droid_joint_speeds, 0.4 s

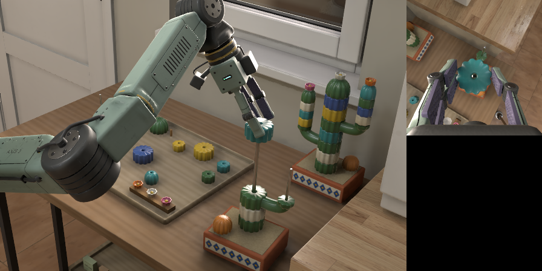R joints 91 108 -63 94 -99 104 -116, 633 -412 316, 23 -45 -86, -88 -47 1, 54. Torso joints 583. Base. Camera -208 -955 860, 67 54 -50, 64 -77 3

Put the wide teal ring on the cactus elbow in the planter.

[0.01, -0.03, -0.03, 0.05, -0.02, -0.03, 0.03, 0.60, 0.000, 0.000, 0.000, 0.000]
